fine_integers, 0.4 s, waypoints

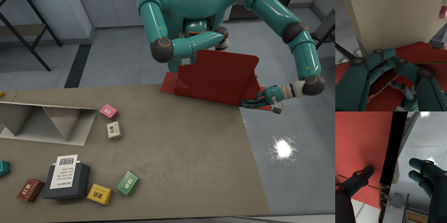R 390 100 806, 39 18 -90, -91 22 -35, 59, tips 0 -38 146, 12 37 147, -12 38 147. L 582 111 866, -27 -72 -64, -18 -62 77, 0, tips 0 2 143, 12 -1 145, -12 -2 146. Base. Camera 938 -271 1491, -51 5 -86, 16 99 -4
38961,9962,80610,-17222,20900,-1588,5887,0,-3842,14564,1152,3736,14704,-1151,3775,14662,58178,11142,86650,22499,-3445,-2125,0,0,218,14256,1152,-75,14469,-1151,-176,14583,0,0,0

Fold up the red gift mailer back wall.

38869,10108,79452,-17549,21076,-1131,4166,0,-3020,14557,1152,3724,14706,-1152,3881,14647,57870,11017,86758,22547,-3486,-2289,0,0,-1213,13372,1152,1105,13847,-1151,1124,13869,4,-14,0
